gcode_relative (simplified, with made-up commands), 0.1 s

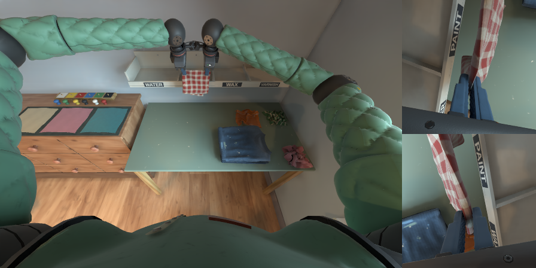R 849 -30 1252, 37 7 -93, 93 0 37, 12. L 846 91 1252, 37 -7 -93, -93 1 -37, 5. Base. Head 0 52. Camera 144 1 1620, 61 0 -79, 0 -100 0

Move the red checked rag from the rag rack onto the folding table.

T1 G91 G1 X-14.0 Y0.9 Z-12.1 A0.0 B0.8 C-0.1 S7.1
T2 G91 G1 X-13.6 Y0.5 Z-12.3 A-0.1 B0.8 C0.0 S0.0
